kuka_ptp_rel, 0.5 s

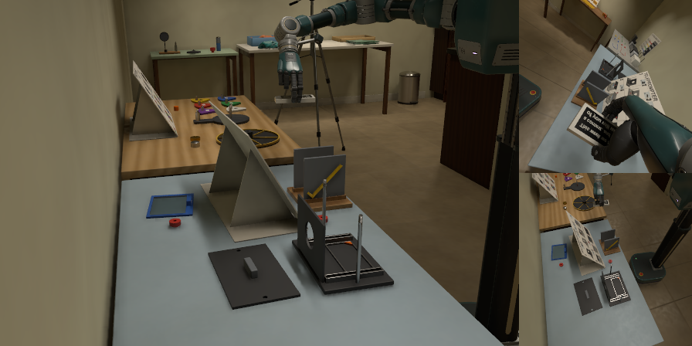R joints 94 55 -104 81 130 -65 -75, 556 -209 255, 1 1 -100, 2 100 1, 53, tips 15 12 125, 24 80 126, 6 80 125, -10 43 56, -22 42 51. Torso joints 782. Base. Camera 786 1408 575, -6 -94 -33, -100 8 -2

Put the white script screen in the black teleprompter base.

PTP_REL {A1 0.09, A2 -0.48, A3 -0.10, A4 -0.03, A5 -0.17, A6 0.17, A7 0.47}
GRIP(38.3)
SET_base({forward 4.2, left 23.7, turn_left 5.19})
